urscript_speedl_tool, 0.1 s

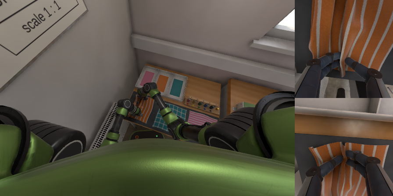R -40 862 383, 2 100 0, 99 -2 -17, 5, tips 0 -11 143, 12 11 145, -12 11 145. L -92 862 219, -1 100 0, 96 1 -27, 8, tips 0 11 143, 12 -12 145, -12 -16 145. Base. Head -3 66. Camera 877, 0 91 41, 100 0 0

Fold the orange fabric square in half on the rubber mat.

speedl(in_tool([-0.001, 0.003, -0.008, 0.00, 0.00, 0.00]), a=5) # right
rq_move(255) # right
set_thumb([0.000, 0.033, -0.018]) # right
set_index([0.000, -0.034, -0.009]) # right
set_middle([0.000, -0.034, -0.009]) # right
speedl(in_tool([0.000, 0.000, 0.000, 0.00, 0.00, 0.00]), a=5) # left
rq_move(255) # left
set_thumb([0.000, -0.034, -0.011]) # left
set_index([0.000, 0.023, -0.010]) # left
set_middle([0.000, 0.022, -0.007]) # left
set_base([0.000, 0.000, 0.00])
set_head([0.00, 0.00])
